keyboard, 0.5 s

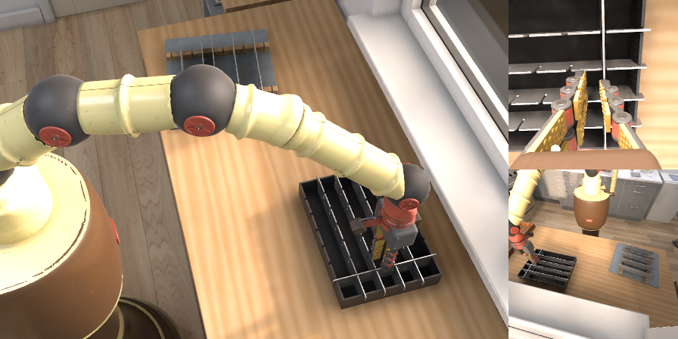R 247 1210 627, 0 100 1, 25 1 -97, 16. Base. Camera 1284, -2 81 58, 100 3 0

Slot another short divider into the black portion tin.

> a20 r43 w24 q3
